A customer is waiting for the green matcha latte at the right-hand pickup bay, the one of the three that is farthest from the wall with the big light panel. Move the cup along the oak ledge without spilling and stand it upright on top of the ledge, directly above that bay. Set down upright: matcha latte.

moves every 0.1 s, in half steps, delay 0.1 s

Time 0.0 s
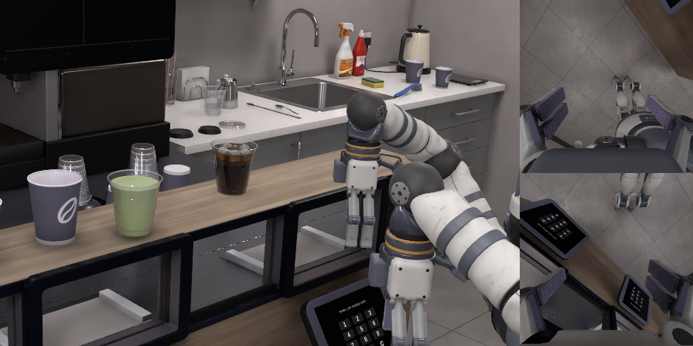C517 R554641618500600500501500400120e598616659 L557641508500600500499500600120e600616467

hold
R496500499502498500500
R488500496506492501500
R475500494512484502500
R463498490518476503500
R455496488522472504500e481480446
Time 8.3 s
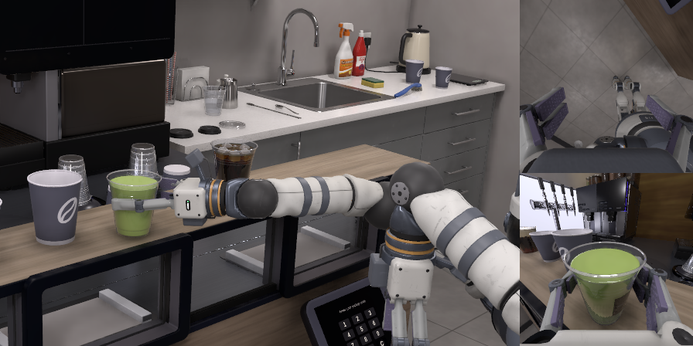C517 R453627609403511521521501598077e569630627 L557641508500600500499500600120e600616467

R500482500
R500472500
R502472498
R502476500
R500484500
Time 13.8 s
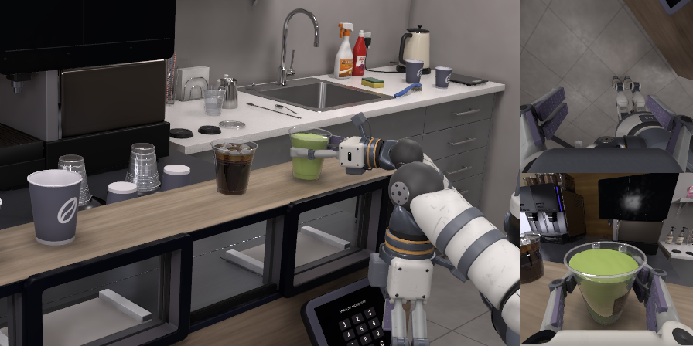C517 R535626707412510545546500589077e632669692 L557641508500600500499500600120e600616467

hold
hold
hold
hold
hold
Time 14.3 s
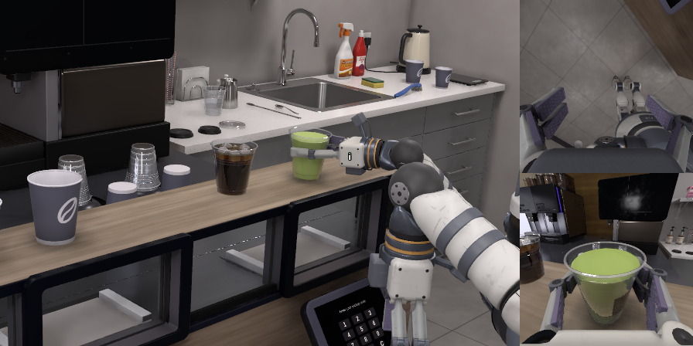C517 R535626707412511545546500589077e632669692 L557641508500600500499500600120e600616467

hold
hold
hold
hold
R500498500500500500500
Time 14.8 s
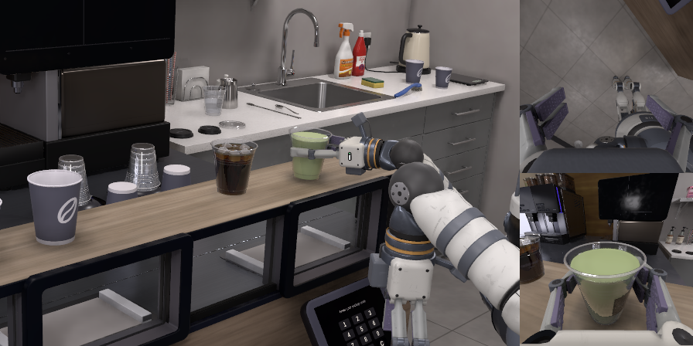C517 R535626707412511545546500589077e632669692 L557641508500600500499500600120e600616467

hold
hold
hold
R500500500500500500529
hold
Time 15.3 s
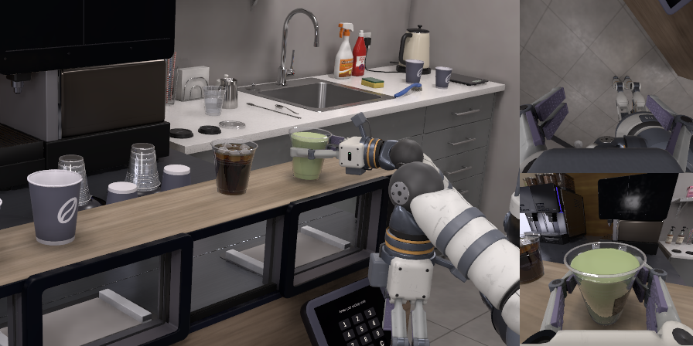C517 R535627707412511545546500589077e632669692 L557641508500600500499500600120e600616467

hold
R500500498
hold
hold
R504500499
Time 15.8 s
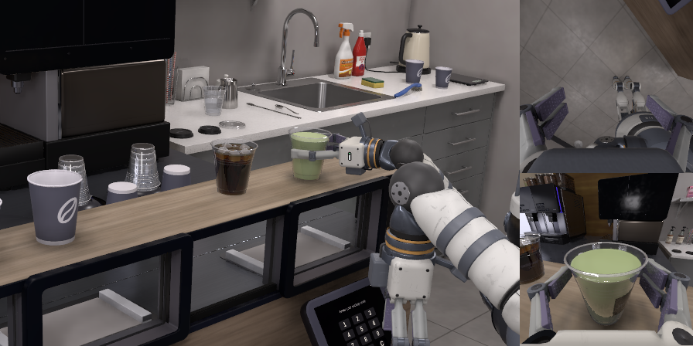C517 R535626707412511545546500589106e632669692 L557641508500600500499500600120e600616467

R511502494
R527504486
R546502477e529514499 Le500500500
R566498468e537514498
R578494460
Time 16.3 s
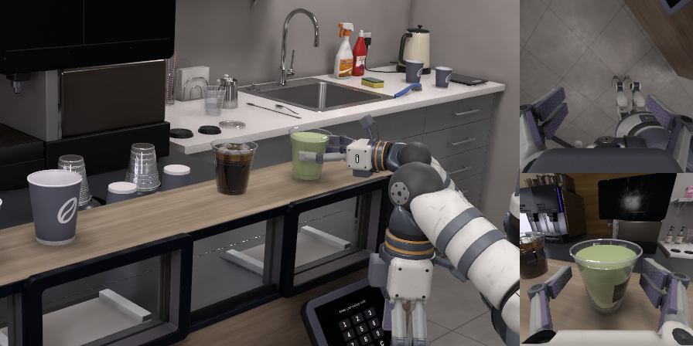C517 R542627703412510546546500589106e637671692 L557641508500600500499500600120e600616467

R582490459e533512497
R578490460e527508496
R571490465
R553490474
R531492485
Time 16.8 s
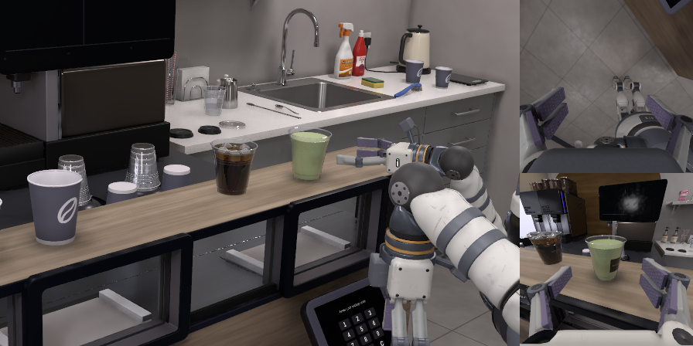C517 R562624694412510546546500589106e643674691 L557641508500600500499500600120e600616467

R511496494
hold
R500500500
hold
hold
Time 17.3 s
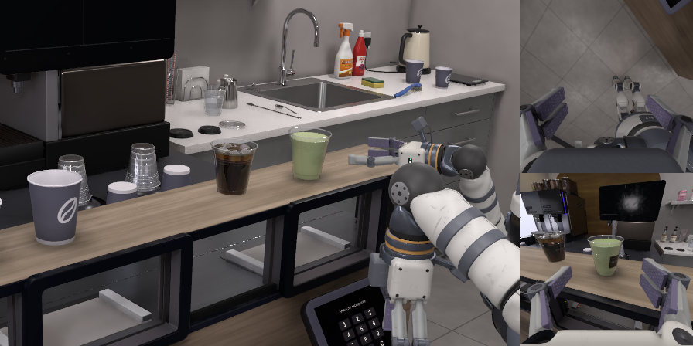C517 R564624692412511546546500589106e643674691 L557641508500600500499500600120e600616467

hold
hold
hold
R500500500502500500500
hold
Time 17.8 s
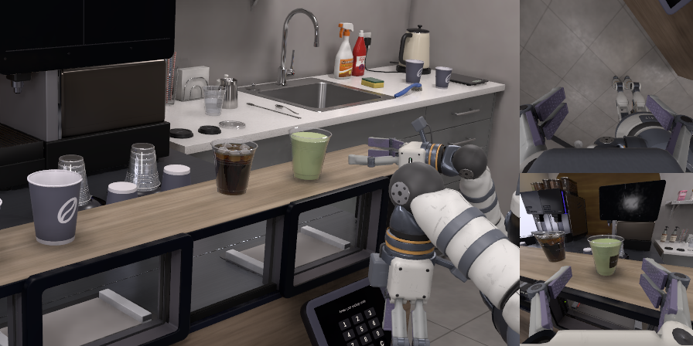C517 R564624692412511545546500589106e643674691 L557641508500600500499500600120e600616467

hold
hold
hold
hold
hold
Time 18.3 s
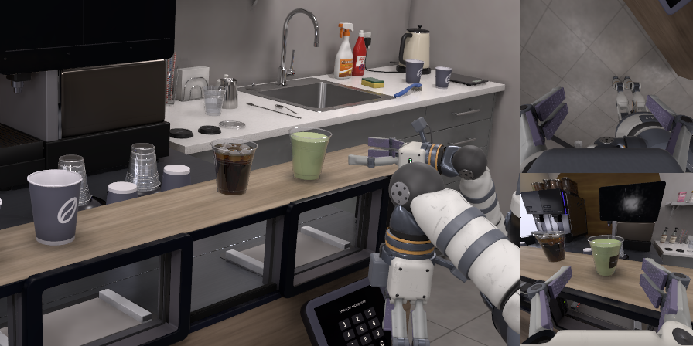C517 R564624692412510546546500589106e643674691 L557641508500600500499500600120e600616467

hold
hold
hold
hold
hold
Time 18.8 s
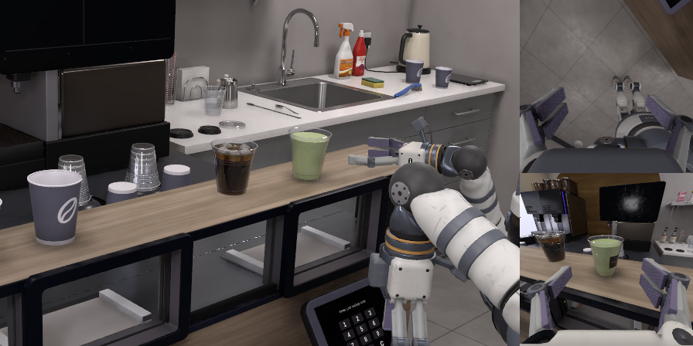C517 R564624692412510546546500589106e643674691 L557641508500600500499500600120e600616467

done
